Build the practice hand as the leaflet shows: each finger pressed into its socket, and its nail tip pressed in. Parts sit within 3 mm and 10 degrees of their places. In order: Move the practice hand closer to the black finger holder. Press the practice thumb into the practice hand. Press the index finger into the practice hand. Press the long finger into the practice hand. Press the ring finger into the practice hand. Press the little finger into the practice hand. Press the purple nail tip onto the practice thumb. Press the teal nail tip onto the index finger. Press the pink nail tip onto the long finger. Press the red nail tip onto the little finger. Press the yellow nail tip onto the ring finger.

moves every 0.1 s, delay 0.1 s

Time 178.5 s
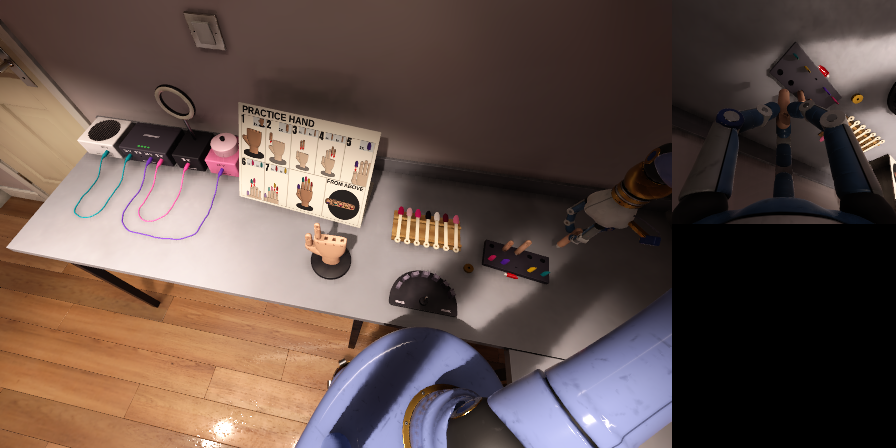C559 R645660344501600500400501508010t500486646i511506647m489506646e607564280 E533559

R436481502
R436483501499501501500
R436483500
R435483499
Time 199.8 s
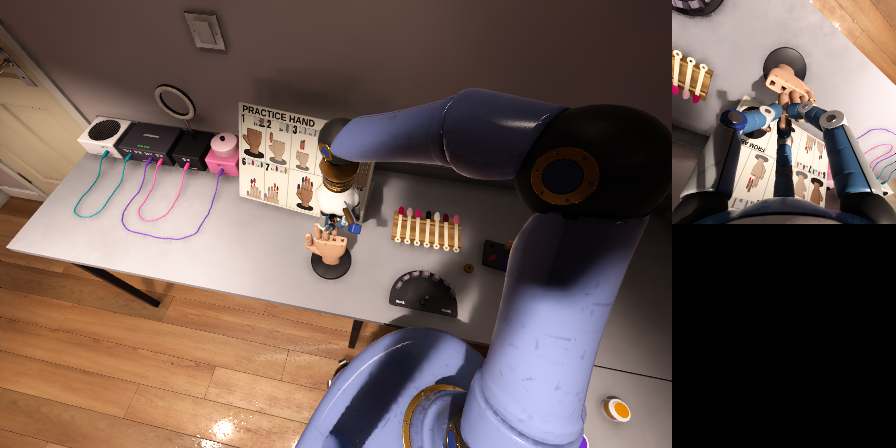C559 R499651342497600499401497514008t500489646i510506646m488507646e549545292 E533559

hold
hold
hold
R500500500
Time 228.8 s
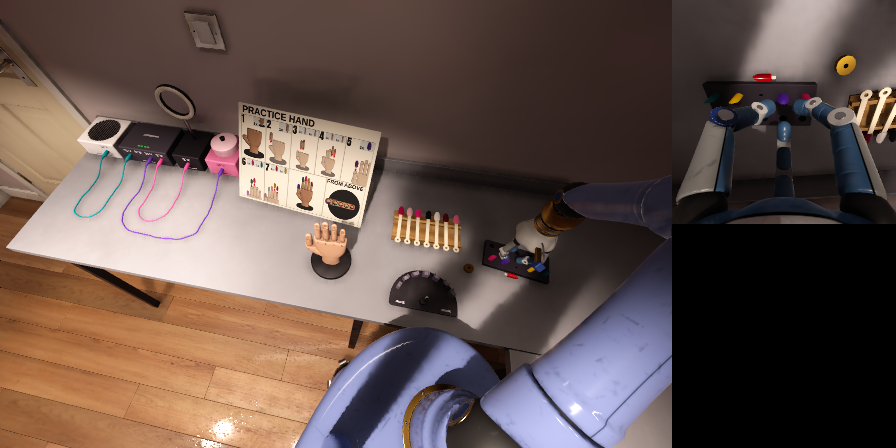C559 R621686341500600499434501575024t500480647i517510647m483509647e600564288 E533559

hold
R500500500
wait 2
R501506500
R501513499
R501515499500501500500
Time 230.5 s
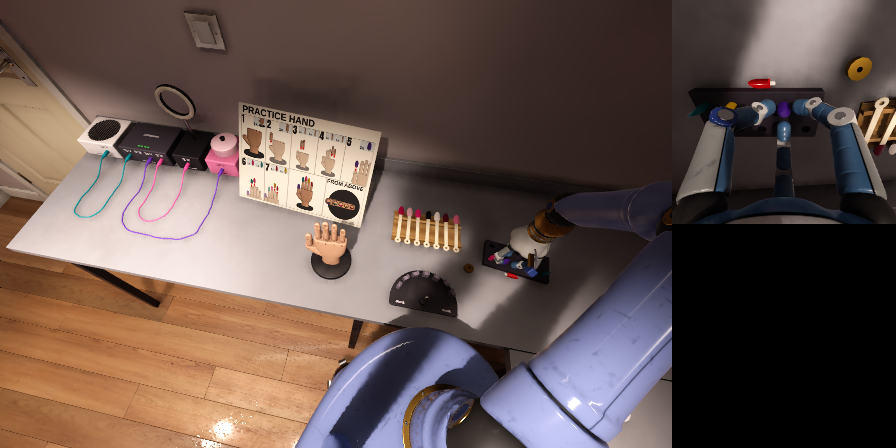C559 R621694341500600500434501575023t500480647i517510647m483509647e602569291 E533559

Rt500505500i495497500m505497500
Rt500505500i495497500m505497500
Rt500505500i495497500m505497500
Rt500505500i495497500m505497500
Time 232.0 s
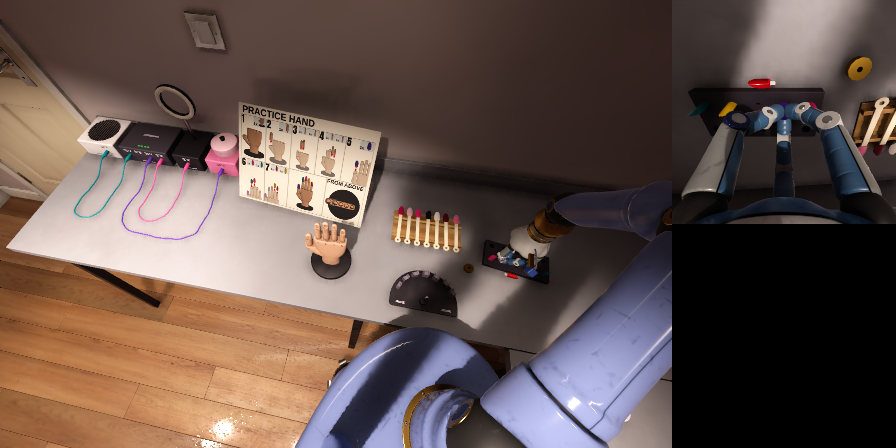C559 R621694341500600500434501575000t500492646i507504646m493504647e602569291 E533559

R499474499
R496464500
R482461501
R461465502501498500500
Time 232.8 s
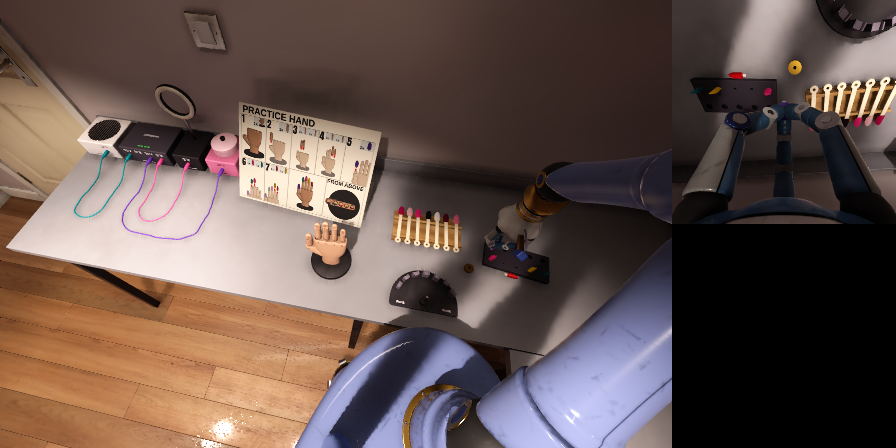C559 R600669341502600502432499574000t500493646i507503646m493504647e587549283 E533559

R439475500501498501500i485494491
R440473500501498500500
R439473501501497500500
R439475502502497501500
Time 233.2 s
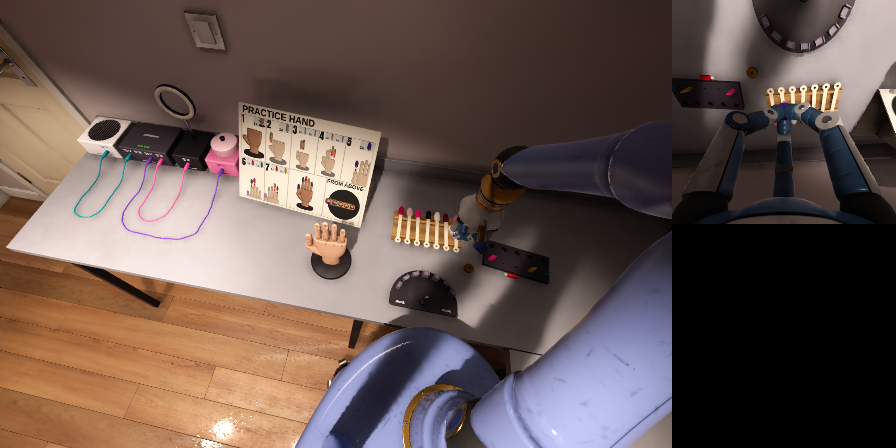C559 R574658341502600505430498571000t500493646i507503646m493504647e571539278 E533559

R439476502502498501500
R440476501501498500500
R440476501501497500500
R440476501501497501500
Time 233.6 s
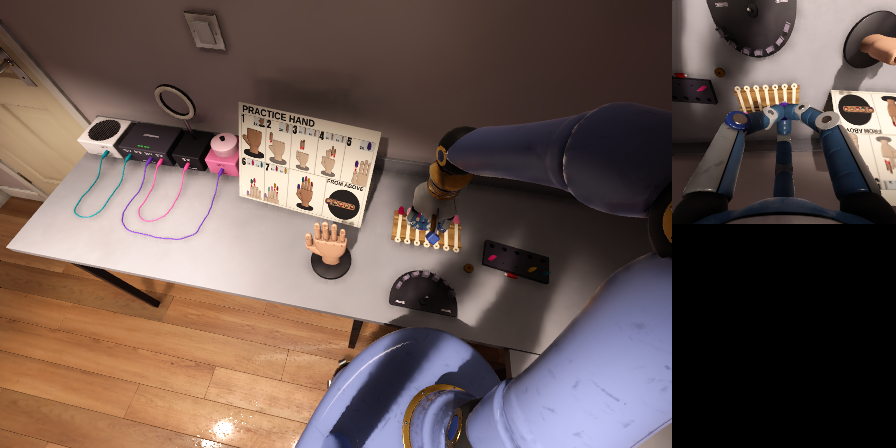C559 R544645341503600508427497568000t500493646i507503646m493504647e557534272 E533559

R439477501501498501500
R438478501502498500500
R438482502502497500500i484495491
R438488502502497500500
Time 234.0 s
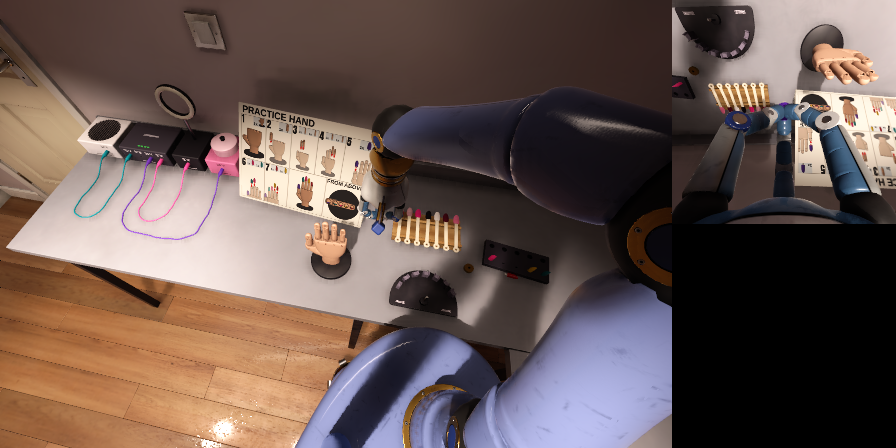C559 R520636341503599510425495566000t500493646i507503646m493504647e551533272 E533559

R440496502502498500500
R444504501502498500500
R453509500
R465510500501498501500
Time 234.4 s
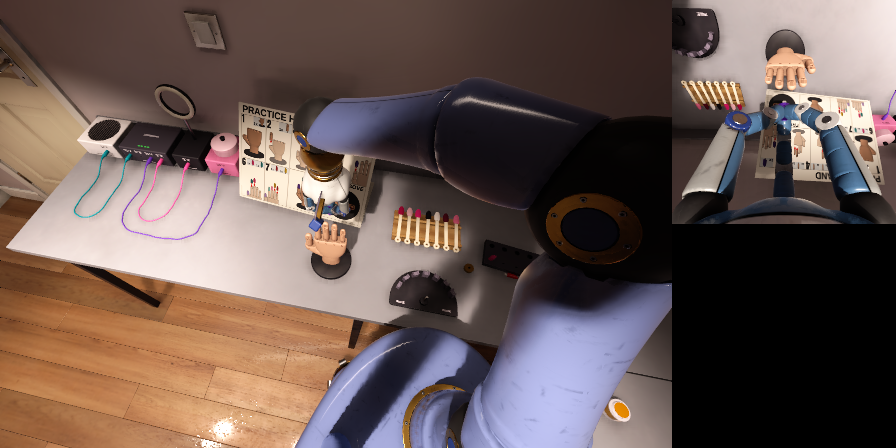C559 R493634342503599513422495563000t500493646i507504646m493504647e542537280 E533559

R477509500e491509513
R487506500
R494504500
R498501500
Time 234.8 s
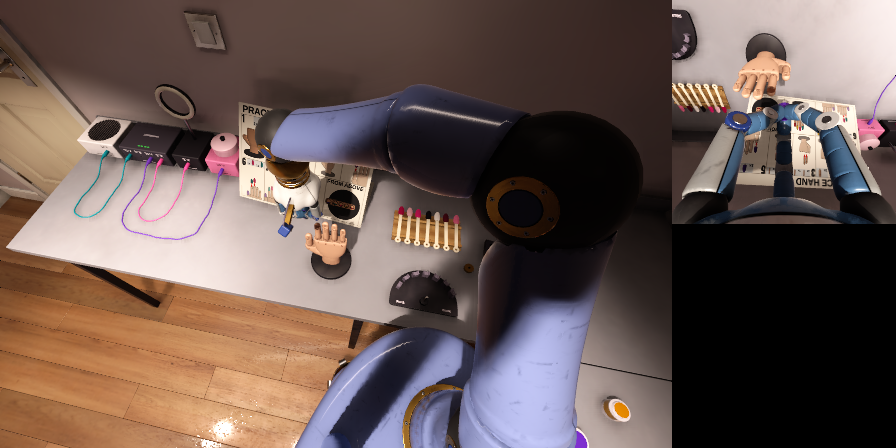C559 R482638342503599513421494562000t500493646i507504646m493504647e537541285 E533559

R500500500501500500500
R500499500
hold
hold
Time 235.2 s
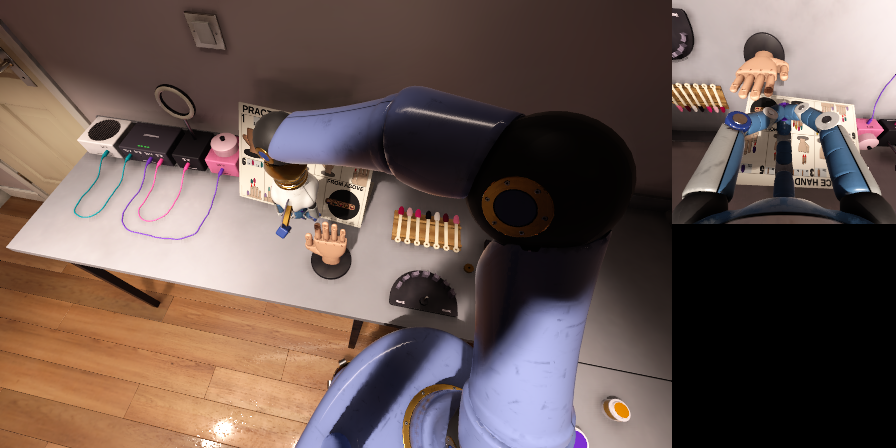C559 R481638342503599514421493562000t500493646i507504646m493504647e536541286 E533559

hold
R501509499500498500500
R502518499501497499500
R502524500
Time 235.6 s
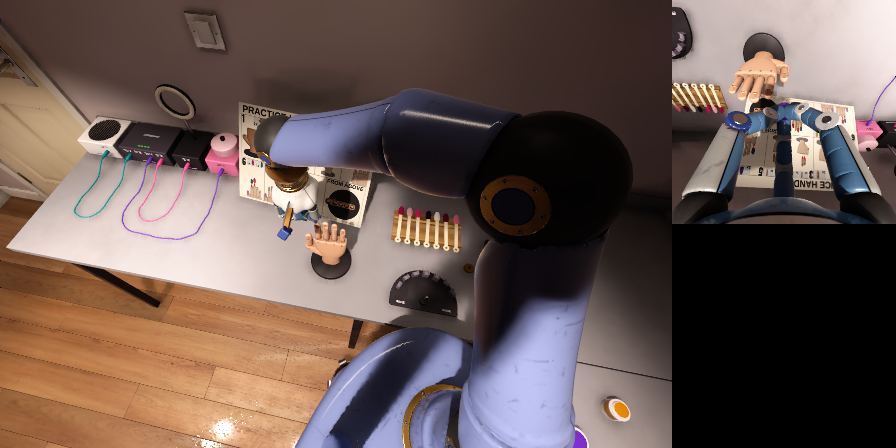C559 R481642342503599515420494560000t500493646i507504646m493504647e536542287 E533559

R501527500t499510494i484496491m517489488
R500529500
R500529500
R500526500
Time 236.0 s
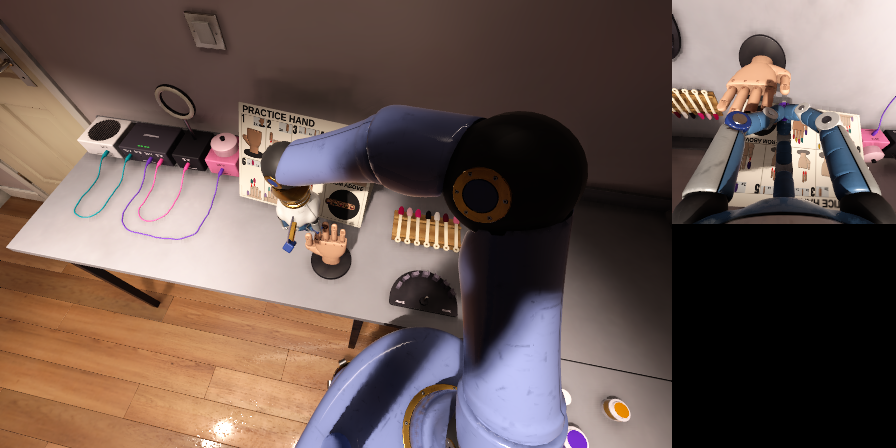C559 R482653342503599515420494559000t500493646i506504646m493504647e534545290 E533559

R500523499
R501516500
R501509502
R501504501
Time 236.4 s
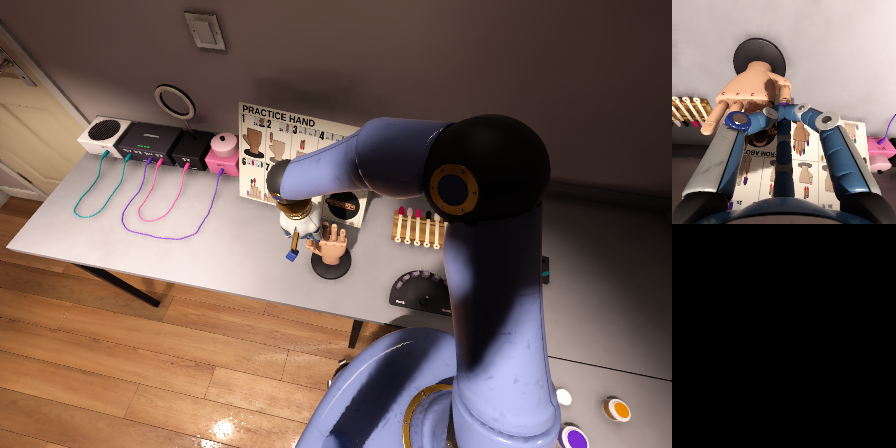C559 R482662342503599515420494559000t500493646i506504646m493504647e531549294 E533559

hold
R500500500
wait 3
R499500500
R499501500501501501500
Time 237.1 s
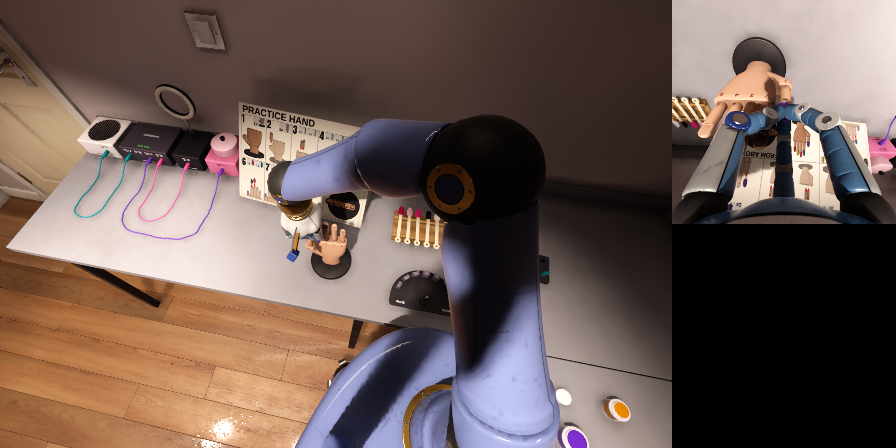C559 R482663342503599515420493559000t500493646i506504646m493504647e531550295 E533559

R499501500
hold
R500500500
hold
hold
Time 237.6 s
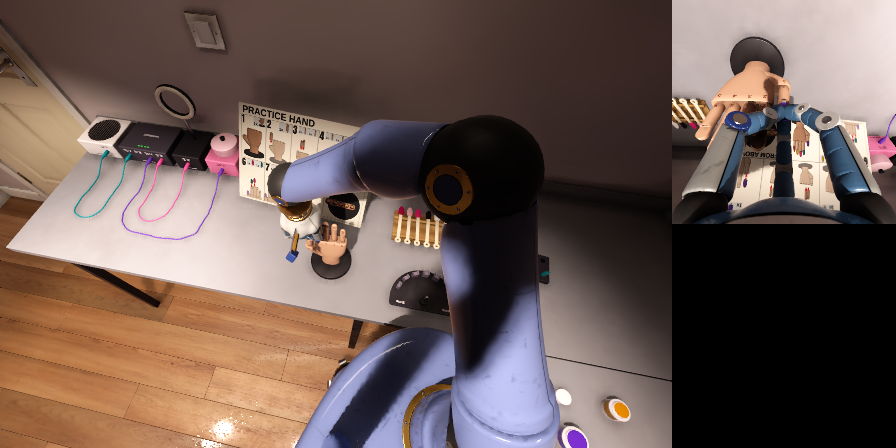C559 R481663342503599516420492560000t500493646i506504646m493504647e531550295 E533559

R501501500t499509495i485497492m518489487
R501501501500501499500
R501501501
R500502500500500500500
R500502500
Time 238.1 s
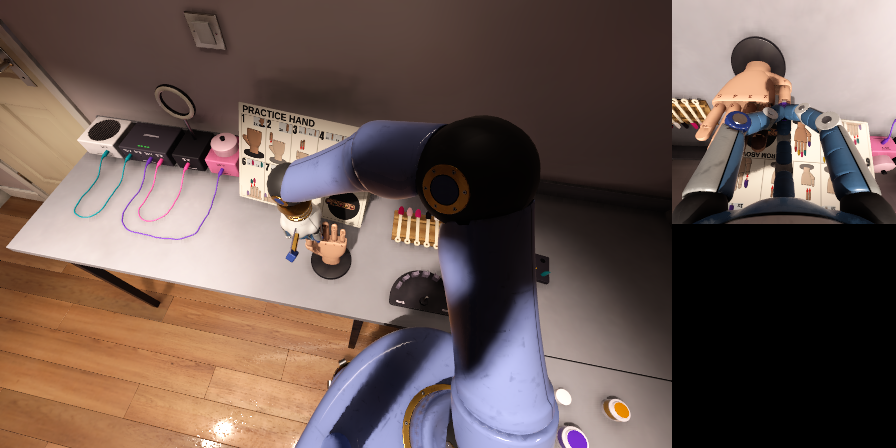C559 R482664343504599516421493561000t500493646i506504646m493504647e530550295 E533559

R501502500
hold
hold
hold
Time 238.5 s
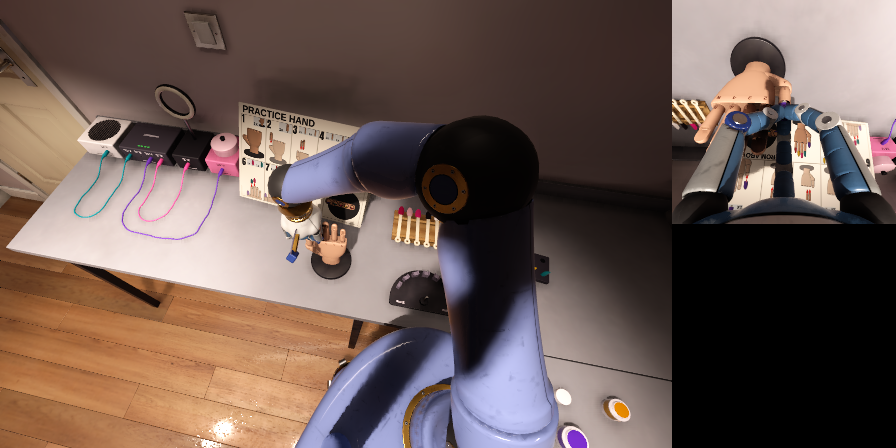C559 R482664343503599516421493561000t500493646i506504646m493504647e530550295 E533559

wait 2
R500502500
R500504500t499509495
R500505500t499509495m519489487
R501505500t499509495
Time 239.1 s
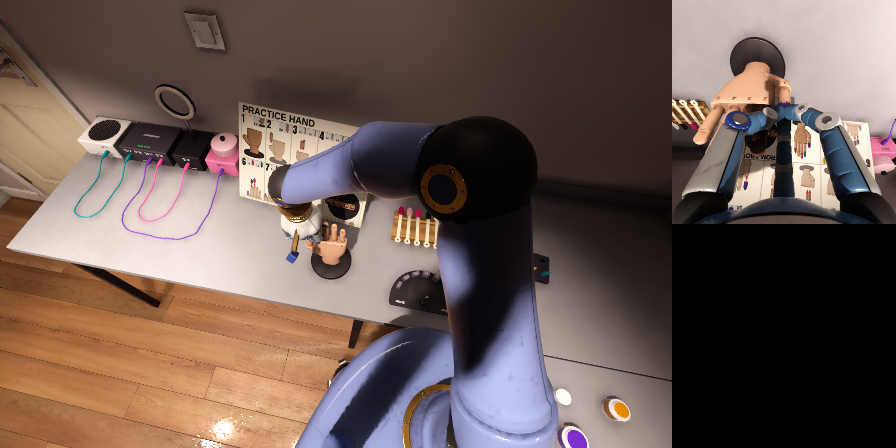C559 R482665343503599516421493561000t500493646i506504646m493504647e530550295 E533559

R501505500t499509495
R500505500t499509495
Rt499509495
Rt499509495i486497492
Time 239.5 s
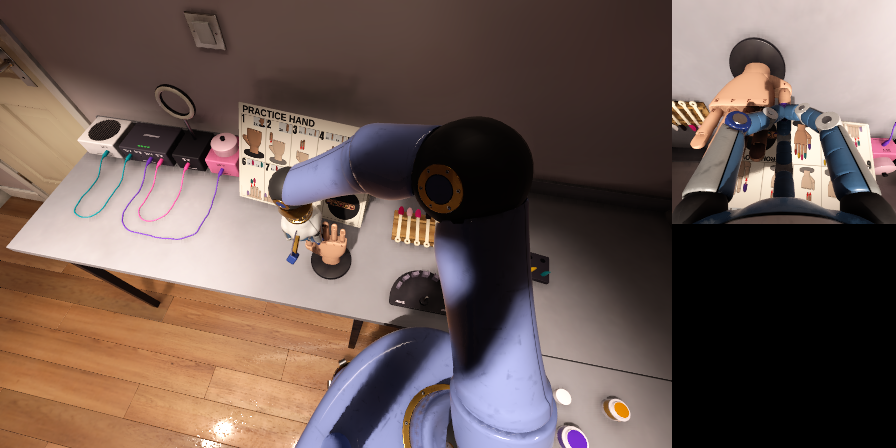C559 R481666343503599516421493560000t500493645i506504646m493504647e529551296 E533559

Rt499509495m519489486
Rt499508495
Rt499508495
Rt499508496i486497493
Rt499509496
R500502500t499509496
R500500500t498509496
Rt498508496
R500500500t498509495
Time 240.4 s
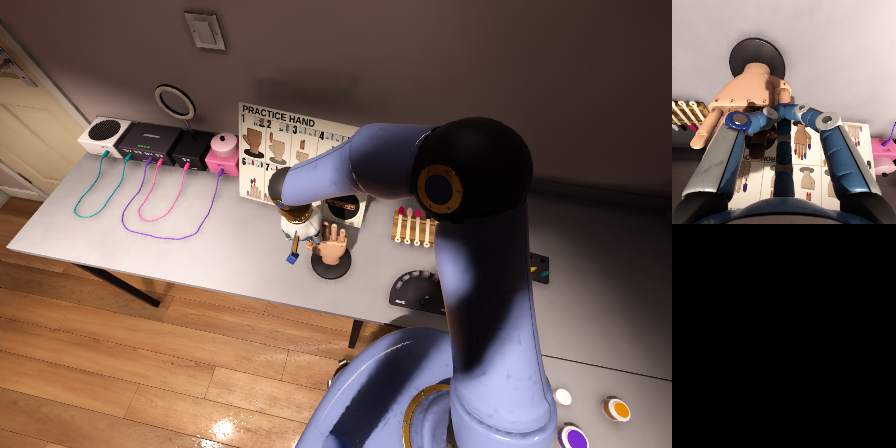C559 R482666342503599516421493561000t500493646i507504646m493504646e530551296 E533559

Rt498507496i488498494m518490488
Rt499506497i489499495m516491489
Rt499505498i491499496m515492491
Rt499505498
Rt499505497m516491490
R500500500t499505497m517490488
Rt499504498i493499497m513492492
Rt500501500i498500499m505497498
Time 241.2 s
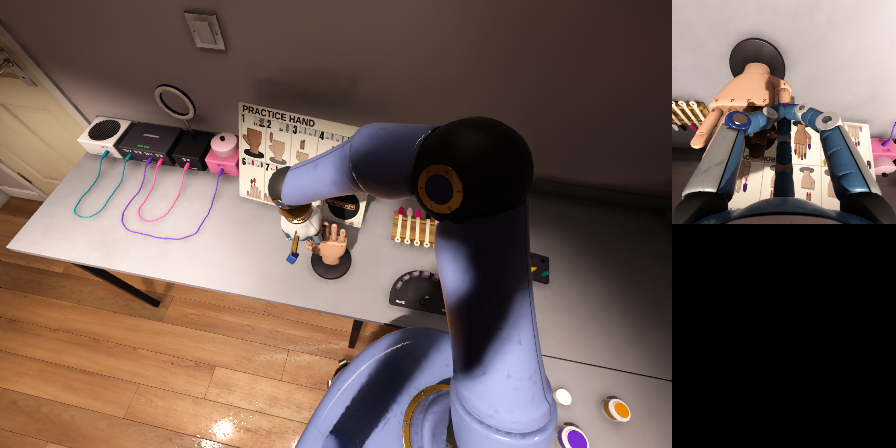C559 R481666342503599516421493561000t500493646i507504646m493504647e530551296 E533559

Rt500499500i500501500m500501500
Rt500499500i501501500m499501500
R501500500t500498500i502501500m499501500
Rt500497500i502502500m498501499
Rt500494500i505503500m495503499
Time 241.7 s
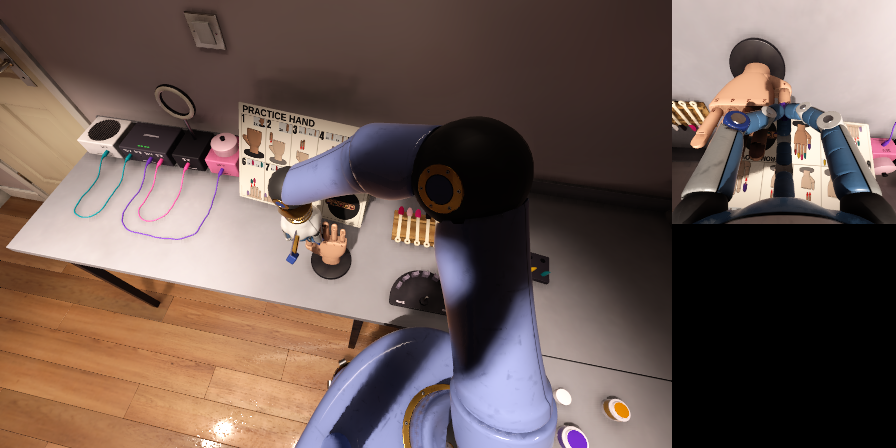C559 R482666342503599516421493561004t500491646i508505646m491506647e530551295 E533559

Rt500489500i509506500m491505499
Rt500490500i509505500m491505500
Rt500493500
hold
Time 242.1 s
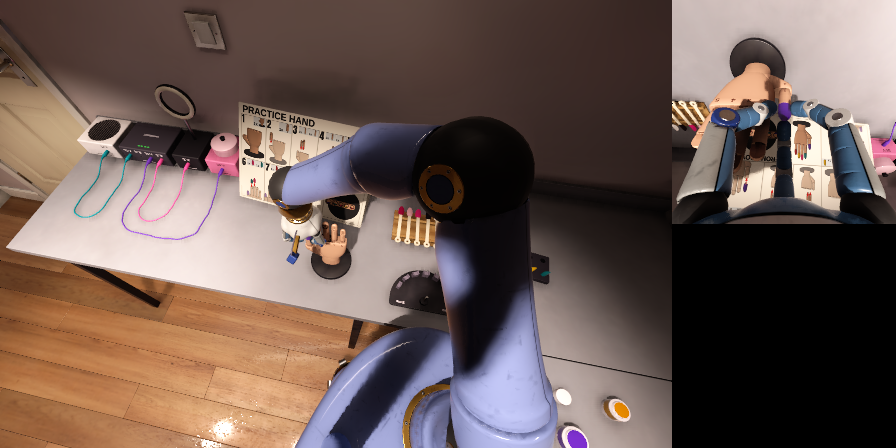C559 R482666342503599516421493561022t500480646i516510646m483510646e530551295 E533559

hold
hold
R500499500
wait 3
R500488499
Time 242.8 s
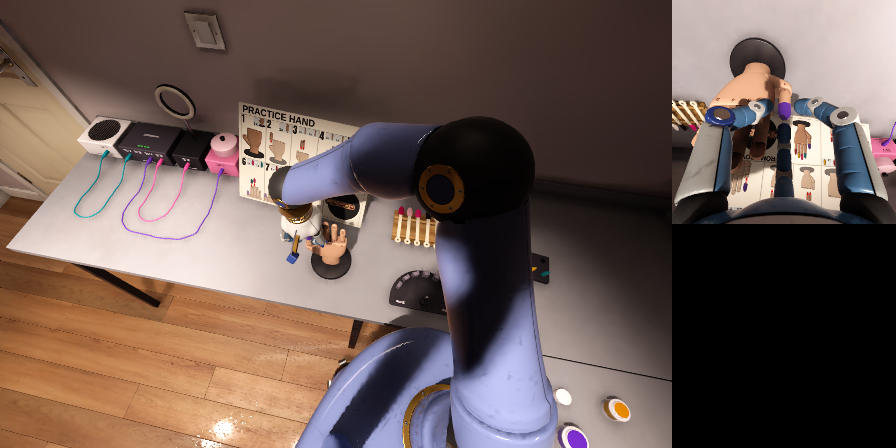C559 R482666342503599516421493561029t500478646i519511646m480511646e530551295 E533559

R501476499
R501465499
R502458500
R513456499
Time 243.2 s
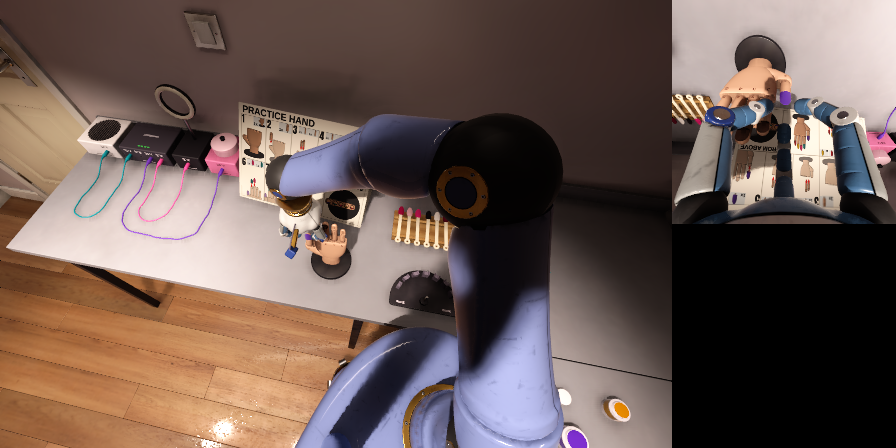C559 R482656342503599516421492560029t500478646i519511646m480511646e532546291 E533559

R527457497499501500500
R544463496498502500500
R557472496498502500500t500502500i498499500m502499500
R563487496497502501500t500503499i496498498m504497498
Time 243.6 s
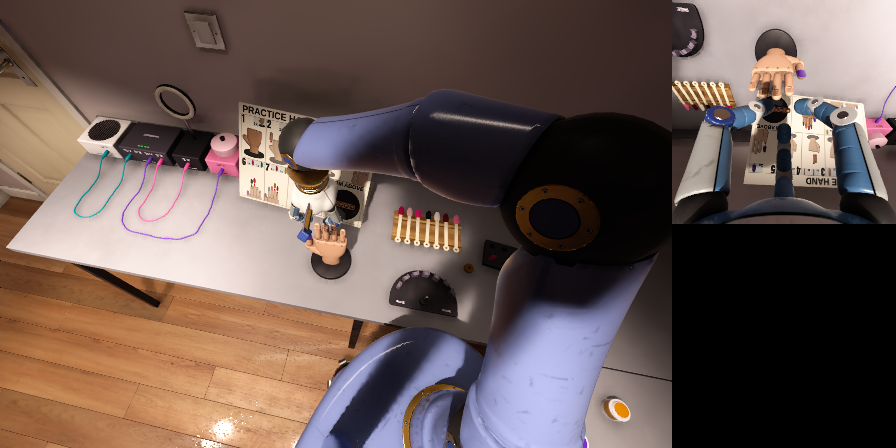C559 R493638341503599516422493562029t500478646i519511646m480511646e542537280 E533559

R566500496497502501500t500511495i486492493m515491493
R565512498498502500500t500502499i498499499m502499499
R564519498498502499500t500507497i491495496m509495496
R564522497497502500500t500495503i507504504m493504504
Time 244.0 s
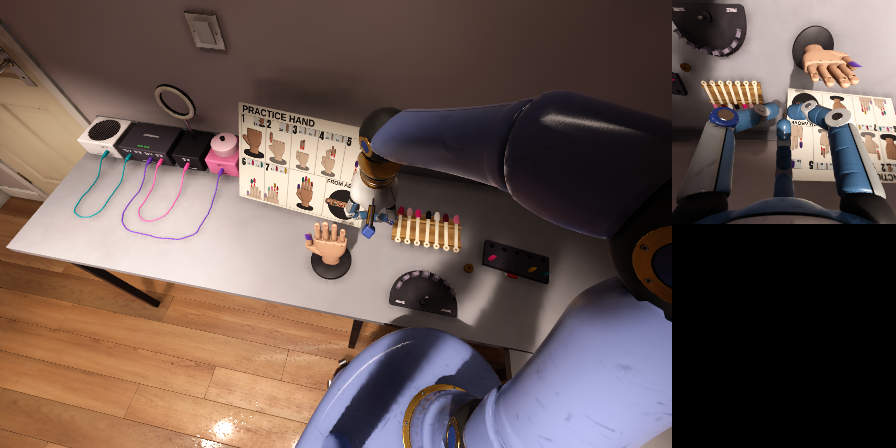C559 R521637340501599513423493564010t500485643i511506642m489506643e551532269 E533559

R564523495497503500500t500500501i499499501m501499501
R563524494t500495503i507504504m493504504
R561524495499502500500
R561524495498502500500e529509509
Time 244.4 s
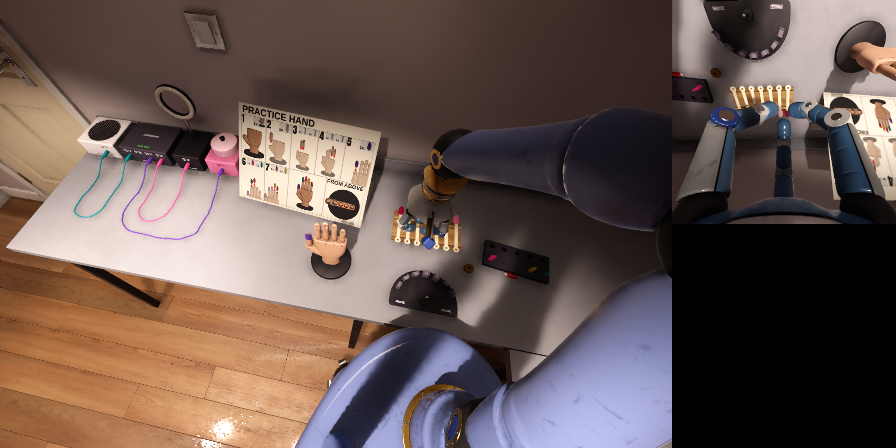C559 R549647339501600509425495566015t500483645i513507645m487507645e559533270 E533559

R561524495498502500500m498501500
R561524495499502499500
R561524495499503499500
R561524495498503500500
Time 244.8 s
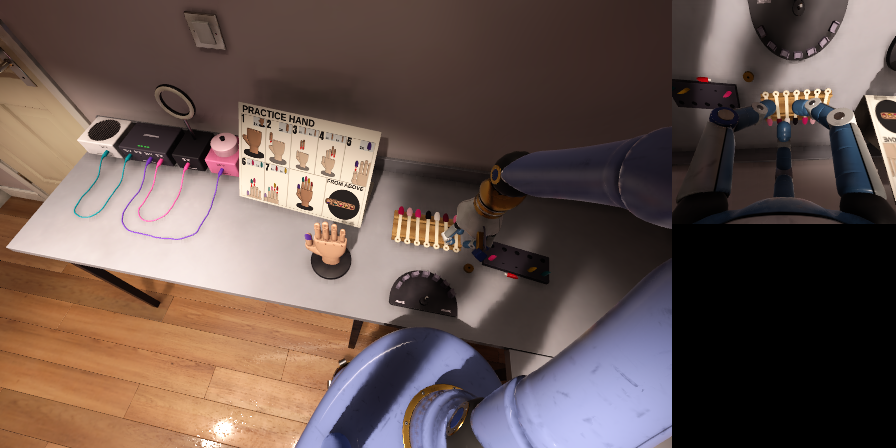C559 R580659336501600506428496569023t500481647i517510647m483510646e577540276 E533559

R562525496498502500500
R562526496499502499500
R562526496499502499500
R563525496498502499500
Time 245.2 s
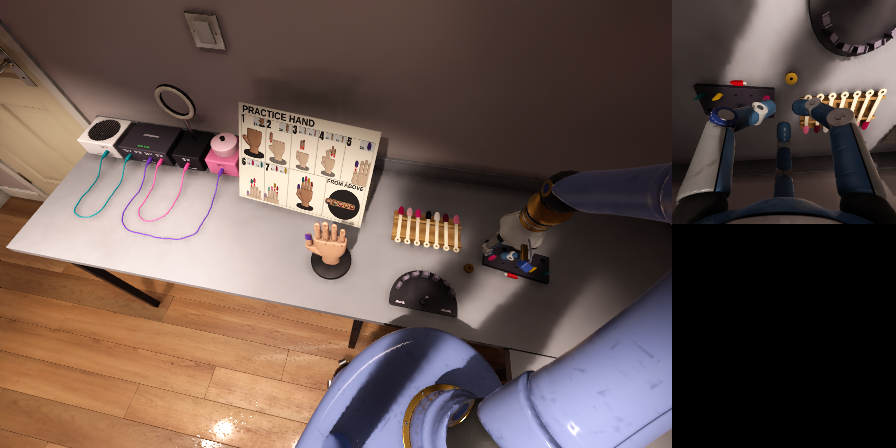C559 R604669335500600504430497571023t500481647i517510647m483510646e589547278 E533559

R564524495498502499500
R559522495499502499500
R553520495499502499500
R543516497
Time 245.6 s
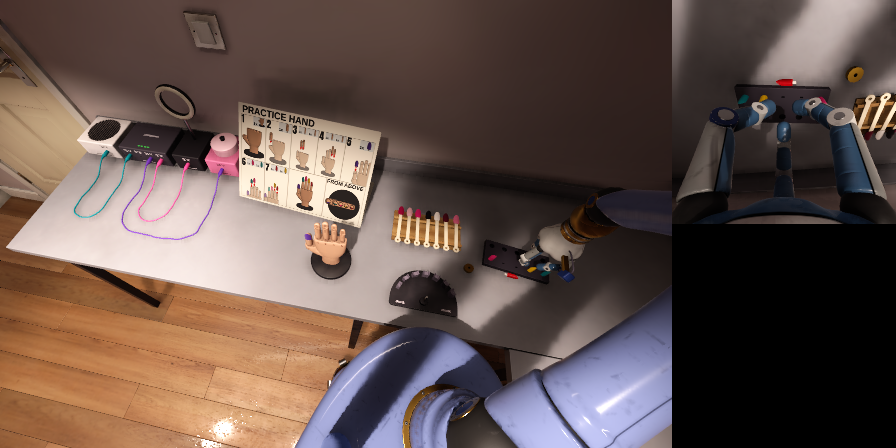C559 R631680333500600500432499573023t500481647i517510647m483510646e604561280 E533559

R532511499500501499500
R520506500
R510504501
R504502500
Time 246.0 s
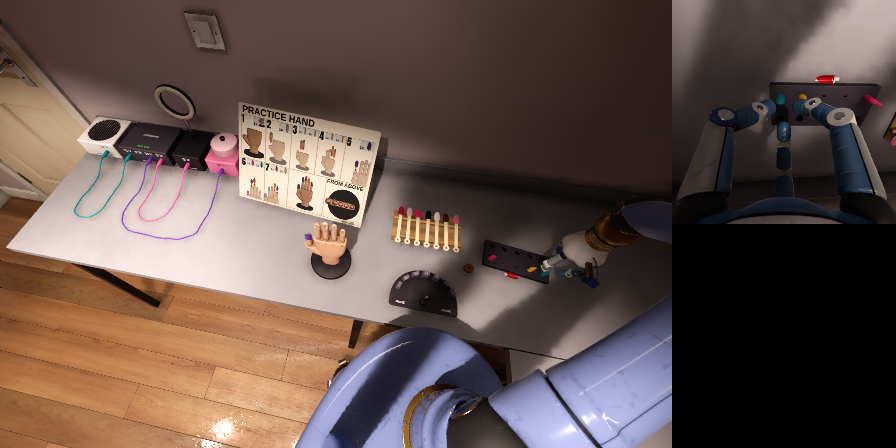C559 R646685332500600500433500574023t500481647i517510647m483510646e611571280 E533559

hold
hold
hold
hold
R500510501500499500500
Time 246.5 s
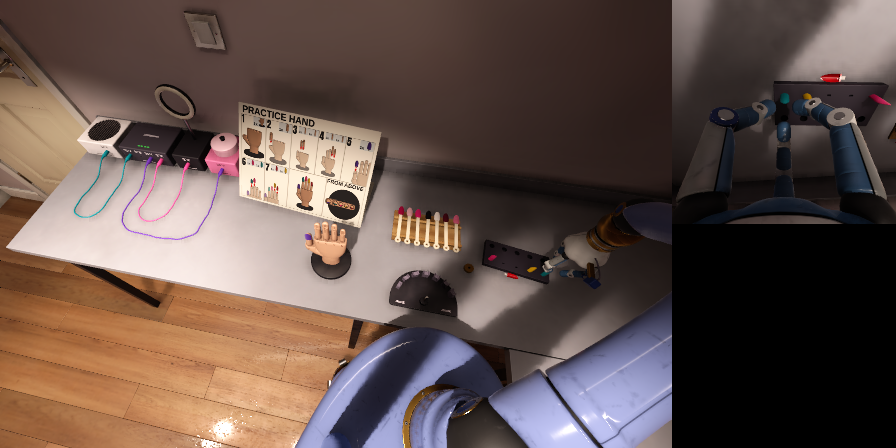C559 R647686332500600500433500574023t500481647i517510647m483510646e612571280 E533559

R499519501500497500500
R500518501
R500512500
R500507499
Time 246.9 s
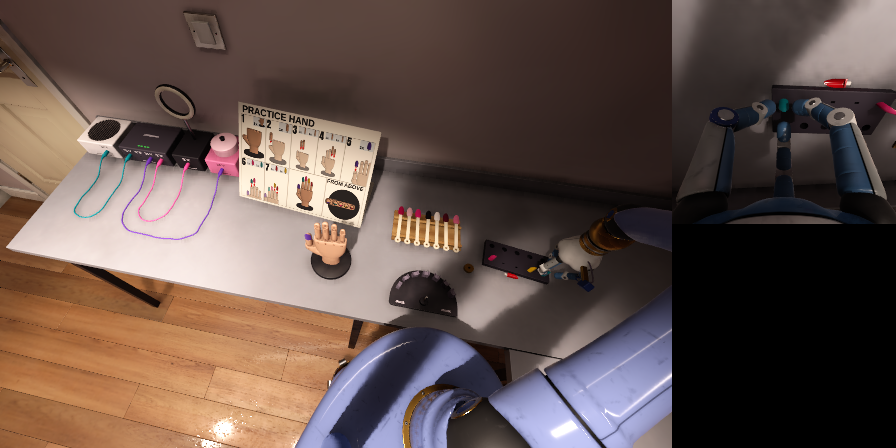C559 R647692332500600500431500573023t500481647i517510647m483510646e613575281 E533559

hold
hold
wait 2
Rt500505500i495497500m504498500
hold
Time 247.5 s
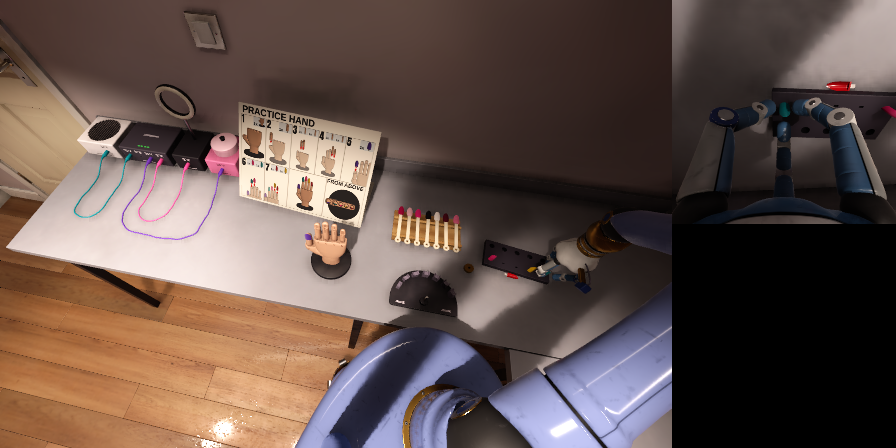C559 R647694332500600500431500573023t500481647i517510647m483510646e614576282 E533559

Rt500505500i495497500m504498500
Rt500505500i495497500m504498500
Rt500505500i495497500m504498500
Rt500505500i495497500m504498500
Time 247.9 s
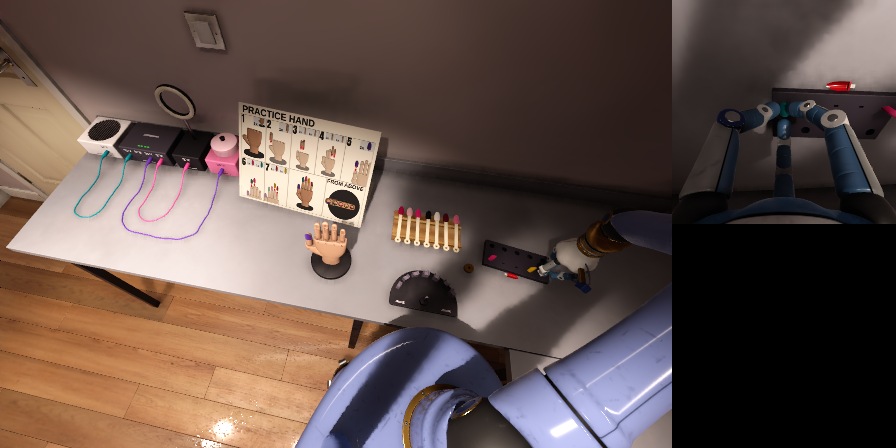C559 R647694332500600500431500573012t500487647i511507647m487507647e614576282 E533559

Rt500505500i495497500m504497500
Rt500505500i495497499m504497500
Rt500503500i498499499m501499500
Rt500504498i494496496m505497497
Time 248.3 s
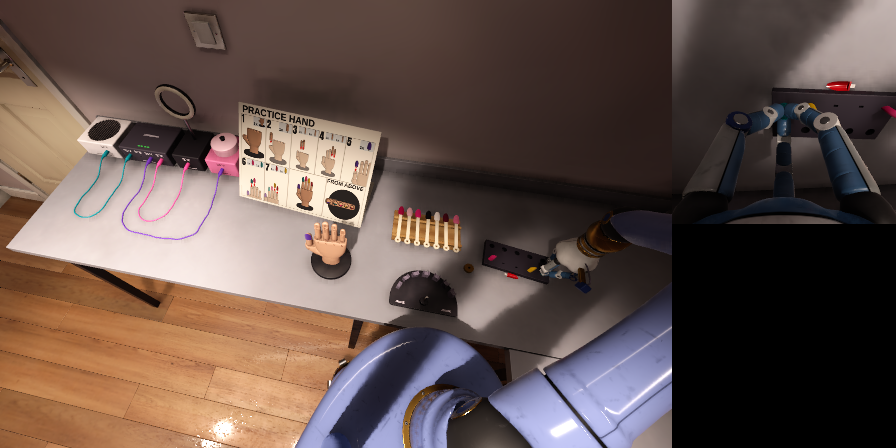C559 R647694332500600500431500573002t500492648i507504648m491505647e614576282 E533559

Rt500505496i491495494m508496495
hold
Ri492495495m507496496
Rt500508496i488493493m510494494
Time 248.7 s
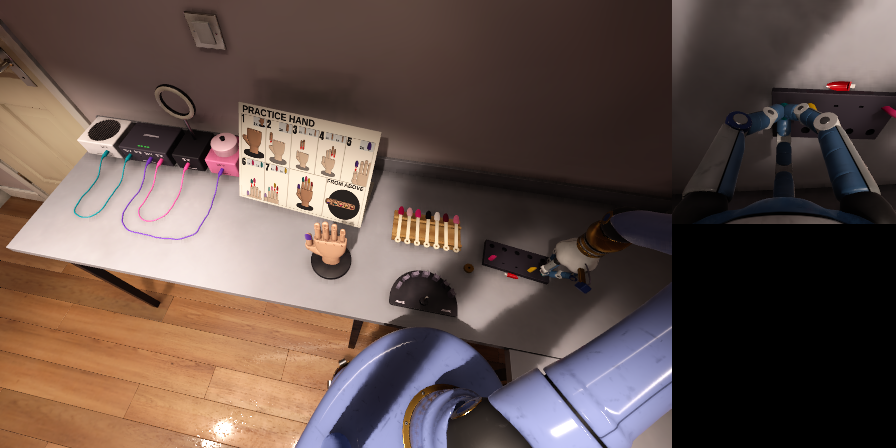C559 R647694332500600500431500573000t500492646i506504647m492505646e614576282 E533559

Rt500512493i484491489m515492490
R500494500t500513493i483491489m516492490
R500485500
R498474500
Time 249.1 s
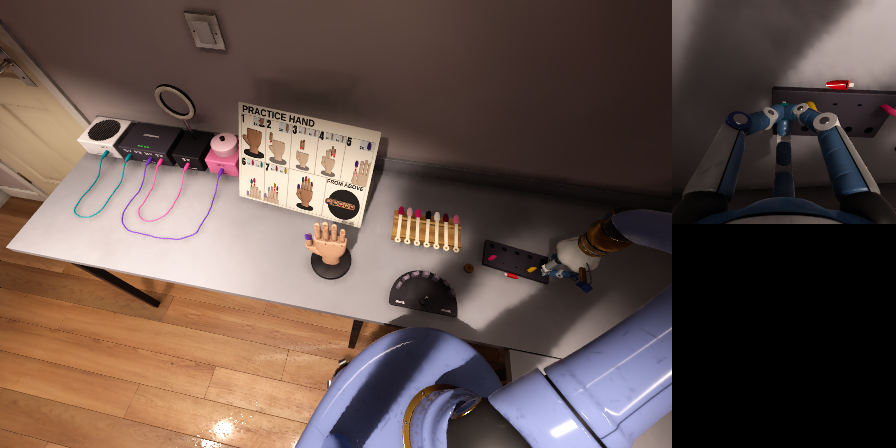C559 R647692332500600500431500573000t500493646i506503647m492504646e613575282 E533559

R495463500
R481462501
R460468503500499500500
R445473505501498500500
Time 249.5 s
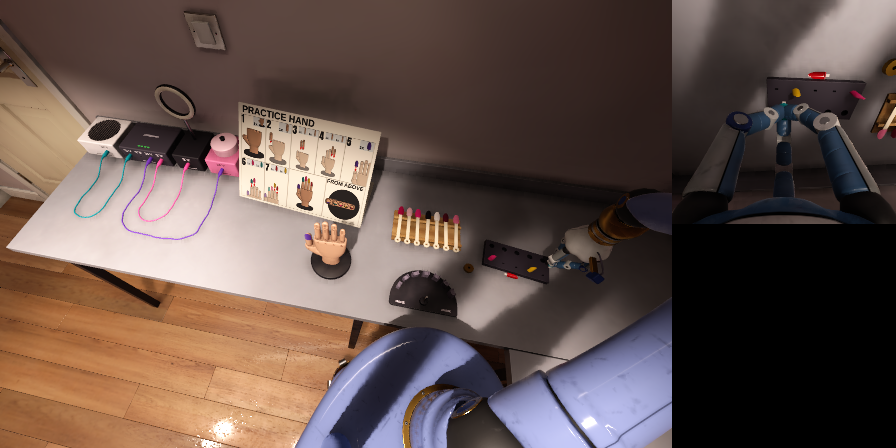C559 R641677332501600500431500572000t500493646i506503647m492504646e608565279 E533559

R439475505501498501500
R437475505501498501500
R437476506501498500500
R437477505501498500500
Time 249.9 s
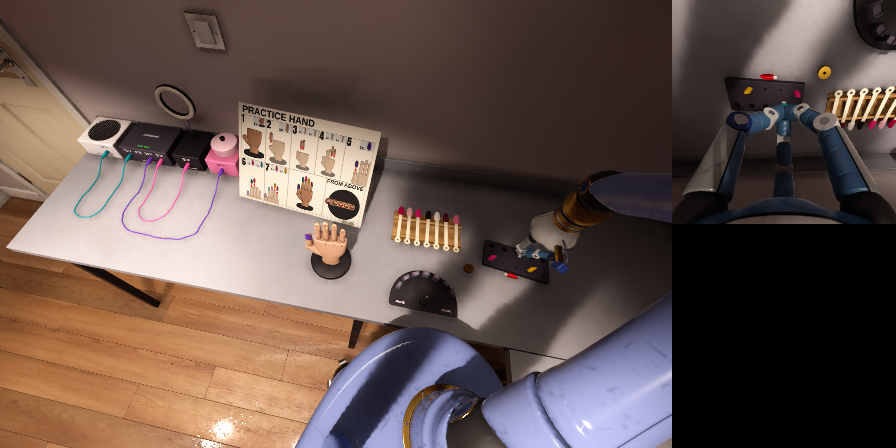C559 R614666334502600503429499570000t500493646i506504647m492504646e594550277 E533559

R438479503501498501500
R439479503501498501500
R439477504501498501500
R438477504501498501500
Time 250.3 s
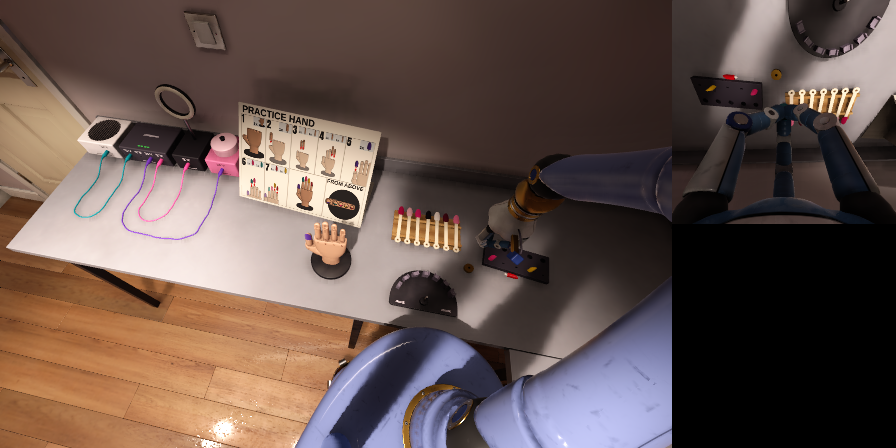C559 R587656336502600505427498568000t500494646i506504647m492504646e578539273 E533559

R438478504501498501500
R437477504502498501500
R436477504502498501500
R437477505501498500500
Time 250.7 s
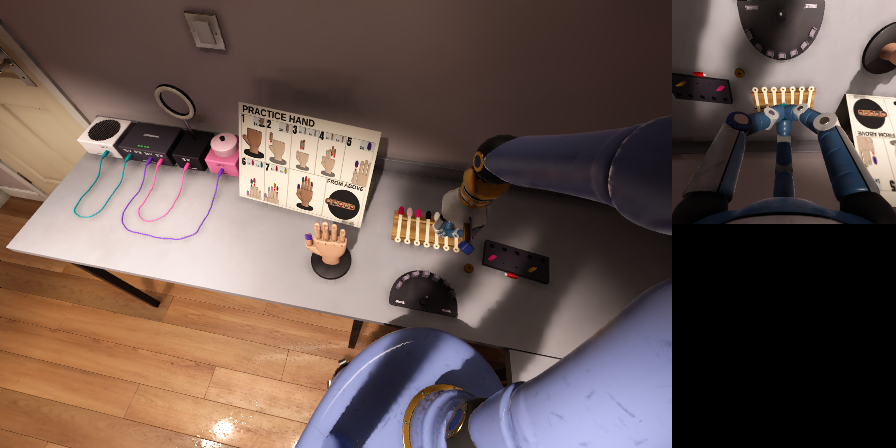C559 R556645337502600508425496566000t500494646i506504647m492504646e561533267 E533559

R438477506501498500500
R437478506501498501500
R435479506501498501500
R435485505501498500500
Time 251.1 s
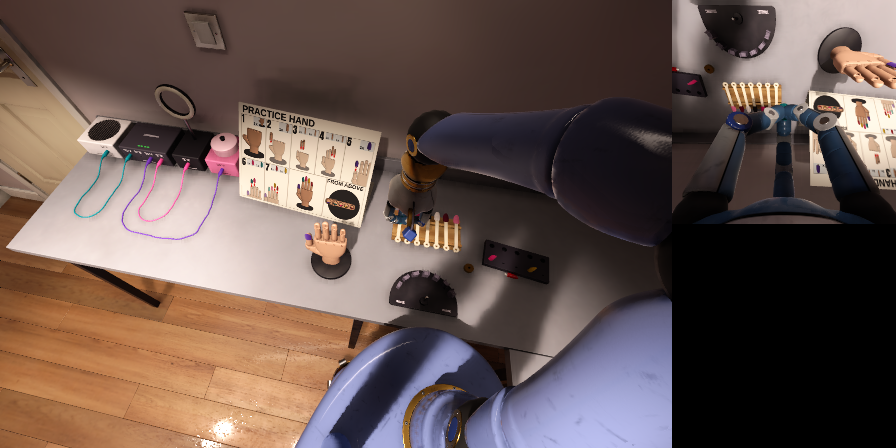C559 R532636339503599510423496564000t500494646i506504647m492504646e555532266 E533559

R435493503502498500500
R437500503502498501500
R442506504502498501500
R453510504
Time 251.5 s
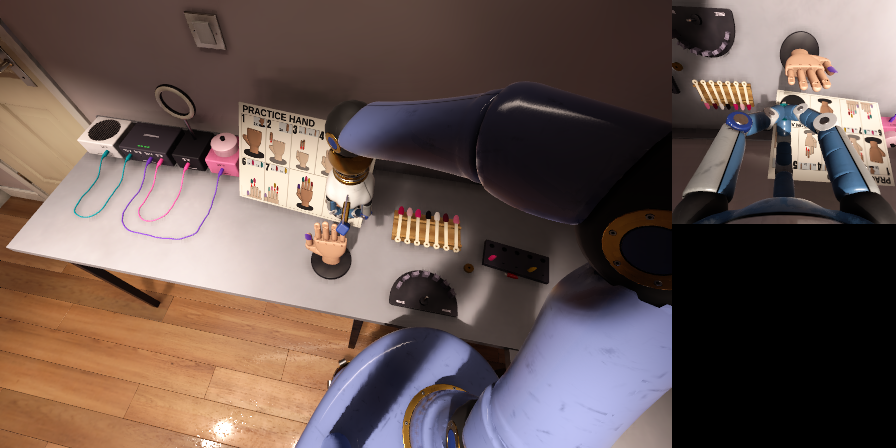C559 R504634340503599512421495561000t500494646i505504647m492504646e548534274 E533559

R465511503501499500500
R476509502
R485506501501499501500
R493502500
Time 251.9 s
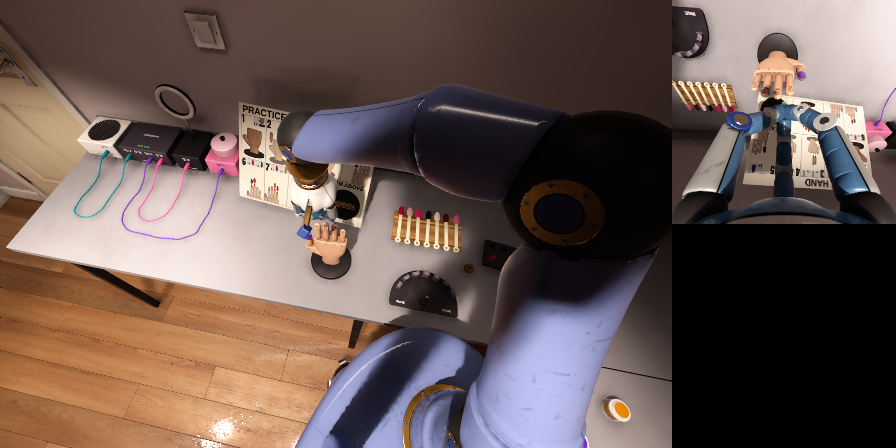C559 R490638341503599513420495560000t500494646i505504647m492504646e541539283 E533559

hold
R500500500
hold
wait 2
R499507500500503500500
